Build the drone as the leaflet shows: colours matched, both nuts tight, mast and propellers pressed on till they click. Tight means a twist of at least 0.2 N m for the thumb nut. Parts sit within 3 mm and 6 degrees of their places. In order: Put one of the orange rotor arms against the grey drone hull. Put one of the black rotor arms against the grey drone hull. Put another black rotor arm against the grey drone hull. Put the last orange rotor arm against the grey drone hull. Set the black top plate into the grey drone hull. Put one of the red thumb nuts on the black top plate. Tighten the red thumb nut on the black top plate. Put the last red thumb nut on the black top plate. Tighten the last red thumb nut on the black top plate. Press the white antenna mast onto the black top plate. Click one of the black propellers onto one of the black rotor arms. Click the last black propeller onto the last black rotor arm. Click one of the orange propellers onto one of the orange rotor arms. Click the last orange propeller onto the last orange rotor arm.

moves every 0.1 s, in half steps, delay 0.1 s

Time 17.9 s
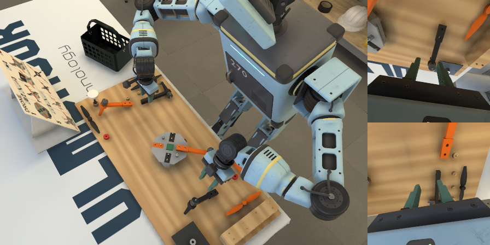C557 R471780465500600506438496579042e471715539 L534770359469593479558500418042e612705324

R486526514500516500500 L504540485
R495522506 L496526492
R499514502 L495512496
L498508499
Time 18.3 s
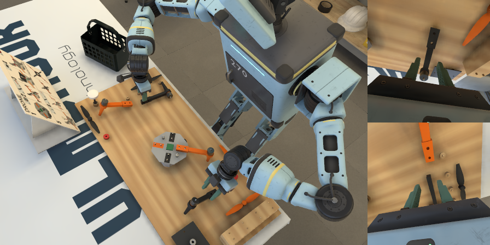C557 R467785470501600505452497587042e472714543 L536779355467591477558500418042e616709325

R500502500 L498504499
hold
hold
hold
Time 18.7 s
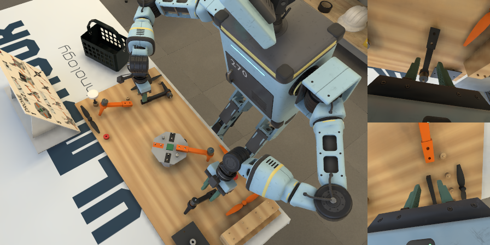C557 R467786470501600505451497587042e472714543 L536780355467591477558500418042e616710325

L494508498
L485520493
L480534489
L480542486
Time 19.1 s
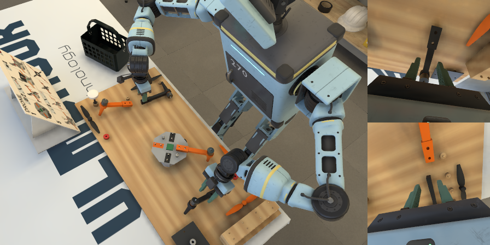C557 R467786470501600505451497587042e472714543 L533783354467591477558500418042e614711325

L483536489
L491526492
L495514496
L498504499
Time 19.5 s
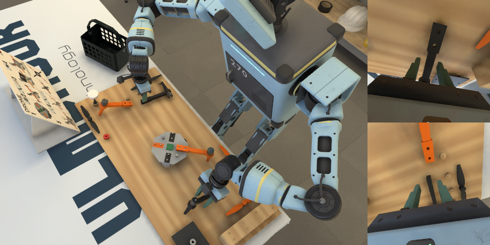C557 R467786470501600505451497587042e472714543 L530791352467591477558500418042e611714327

hold
L500500500500500500460
L500500500500500500460
L500500500500500500460
L500500500500500500472
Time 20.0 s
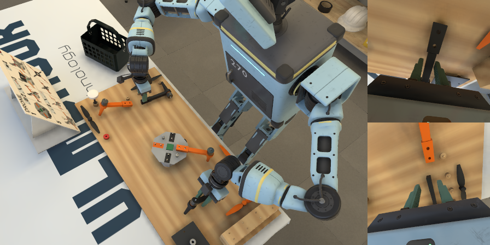C557 R467786470501600505451497587042e472714543 L530791352467591477558500418021e611714327

hold
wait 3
L500480500
L495460503501496498500
L468454521509480495500
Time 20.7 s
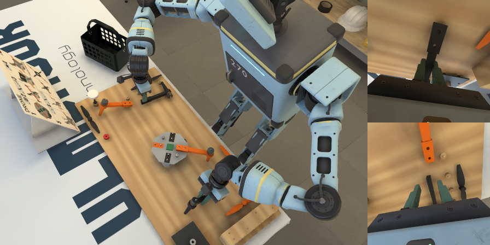C557 R467786470501600505451497587042e472714543 L530789352467591477558500418017e612714326

L439458544517462488500e409492514
R500502500 L415464557523448485500
L404470569527440483500
L403472573528438481500
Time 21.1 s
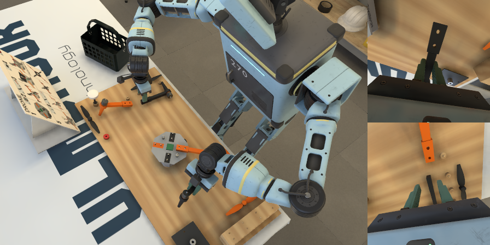C557 R467786470501600505451496587042e472714543 L518780360479596481577504436017e595712330

L408474572527442483500
L425484558523454488500
L446498541516466493500
L470510522508480496500
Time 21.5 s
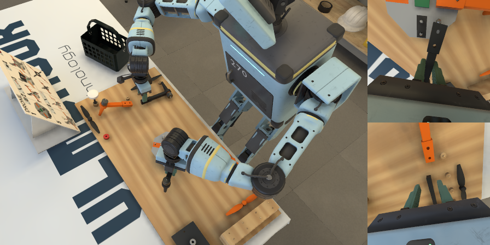C557 R467786470501600505451497587042e472714543 L499775375497600496597501475017e570714343

L488516508503492500500
L497514500
L498508499500500500500
L498504499
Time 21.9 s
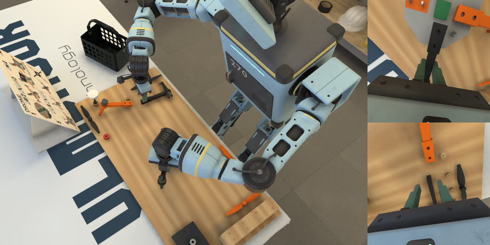C557 R467786470501600505451497587042e472714543 L495777378499600500599501485017e566716347

L500502500
hold
hold
hold
L500504500
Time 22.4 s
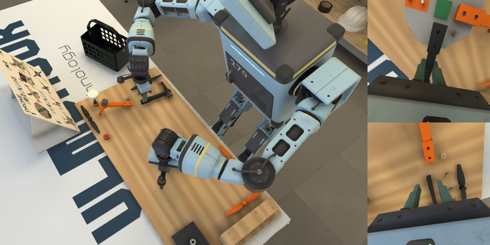C557 R467786470501600505451497587042e472714543 L495778378500600500599500485017e566716347

L502506501
L503508503
L502508501502498501500
L500510500
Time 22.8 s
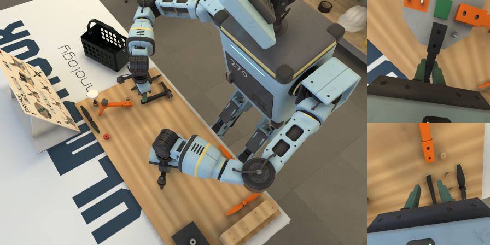C557 R467786470501600505451497587042e472714543 L495779378500600500599500484017e566717347

L500510500
L502510501
L500510500
L500510500
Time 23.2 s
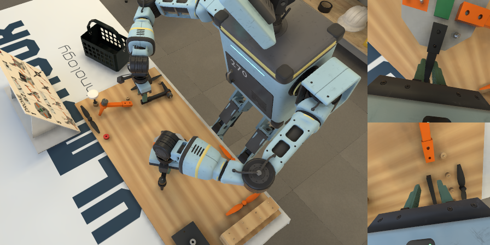C557 R467786470501600505451497587042e472714543 L495781378499600501599501485017e567718348

L500510500
L500510500
L500508500
L500504500
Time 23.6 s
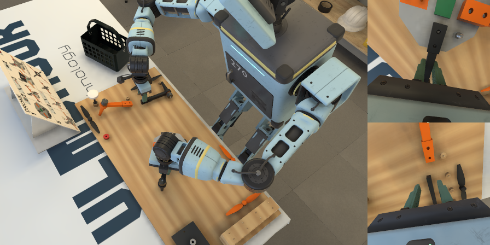C557 R467786470501600505451497587042e472714543 L495784378499600501599501485017e567719348

L500502500
hold
hold
R503514503 L500502500500500500525
R505528507503500500500
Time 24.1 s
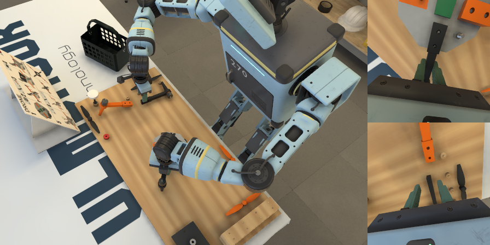C557 R467787470501600504451497587042e472714543 L495784378499600501599501485018e567720348

R505542507504500501500
R503548505503502503500
R502544504
R502534504
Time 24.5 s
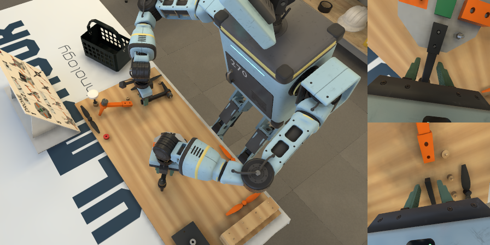C557 R468796471500600507452494588042e473718542 L495785378499600501599501485042e567720348

R500518503
hold
hold
R500500500501500498460
